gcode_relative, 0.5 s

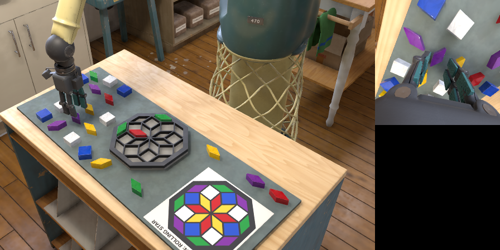R 696 -507 72, 0 1 -100, -99 17 1, 42. Base. Camera 1649 228 987, -71 -25 -66, -32 95 -1

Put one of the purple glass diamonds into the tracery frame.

G91 G1 X-0.1 Y-6.5 Z-2.3
